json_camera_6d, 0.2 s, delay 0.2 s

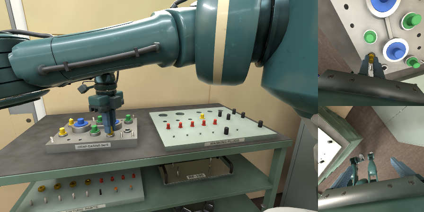R 584 -89 429, 1 96 29, 94 9 -33, 110. L -166 75 567, 1 96 28, 45 -26 86, 13. Base. Camera 292, -1 -96 -29
{"right": {"position": [0.584, -0.089, 0.429], "rotation": [0.345, -0.273, 0.898, 0.938, 0.091, -0.333], "gripper": 0.110}, "left": {"position": [-0.166, 0.075, 0.567], "rotation": [-0.894, -0.116, 0.433, 0.448, -0.260, 0.855], "gripper": 0.013}, "base": [0.000, 0.000, 0.000]}

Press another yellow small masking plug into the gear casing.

{"right": {"position": [0.584, -0.089, 0.429], "rotation": [0.345, -0.273, 0.898, 0.938, 0.091, -0.333], "gripper": 0.110}, "left": {"position": [-0.166, 0.092, 0.573], "rotation": [-0.894, -0.119, 0.433, 0.448, -0.263, 0.854], "gripper": 0.000}, "base": [0.000, 0.000, 0.000]}
